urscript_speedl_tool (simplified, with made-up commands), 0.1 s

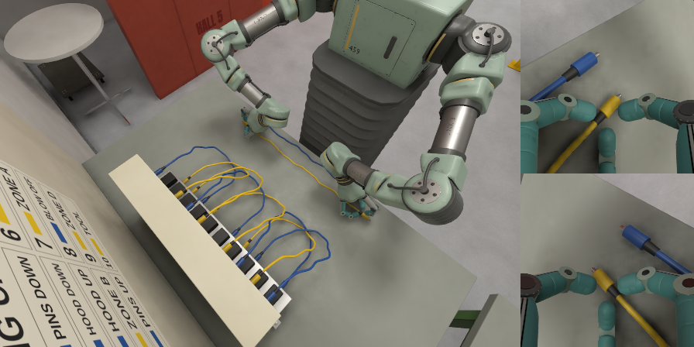R -79 824 682, -48 74 47, 53 67 -52, 25, tips 0 -20 132, 17 10 132, -18 10 132. L 320 823 289, 48 74 -47, 52 -67 -53, 25, tips 0 20 132, 18 -11 132, -18 -11 132. Base. Camera 839, -3 88 48, 100 3 0

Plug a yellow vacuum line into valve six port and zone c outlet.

right: speedl(in_tool([0.002, 0.005, 0.004, 0.00, 0.00, 0.00]), a=5)
right: rq_move(211)
right: set_thumb([0.000, 0.000, 0.000])
right: set_index([0.000, 0.000, 0.000])
right: set_middle([0.000, 0.000, 0.000])
left: speedl(in_tool([0.001, -0.005, 0.004, 0.00, 0.00, 0.00]), a=5)
left: rq_move(210)
left: set_thumb([0.000, 0.000, 0.000])
left: set_index([0.000, 0.000, 0.000])
left: set_middle([0.000, 0.000, 0.000])
set_base([0.000, 0.000, 0.00])
